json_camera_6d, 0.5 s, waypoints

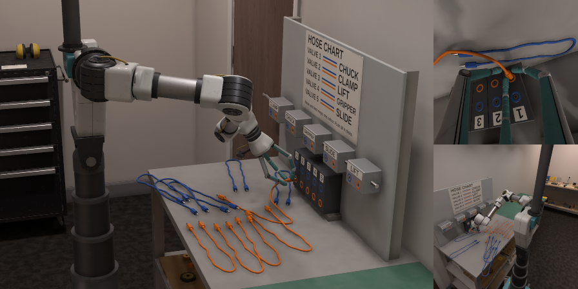R 243 121 2490, 57 73 37, 48 -66 58, 24, tips 0 -17 199, 17 13 201, -15 9 200. Base. Camera 1025, 1 -94 -34
{"arm": {"position": [0.243, 0.121, 2.490], "rotation": [-0.669, 0.153, 0.727, 0.476, -0.663, 0.578], "gripper": 0.024, "thumb": [0.000, -0.017, 0.199], "index": [0.017, 0.013, 0.201], "middle": [-0.015, 0.009, 0.200]}, "base": [0.000, 0.000, 0.000]}

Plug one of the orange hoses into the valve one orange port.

{"arm": {"position": [0.231, 0.125, 2.488], "rotation": [-0.440, 0.614, 0.655, -0.065, -0.750, 0.659], "gripper": 0.021, "thumb": [0.000, -0.017, 0.199], "index": [0.014, 0.009, 0.200], "middle": [-0.015, 0.009, 0.200]}, "base": [0.000, 0.000, 0.000]}
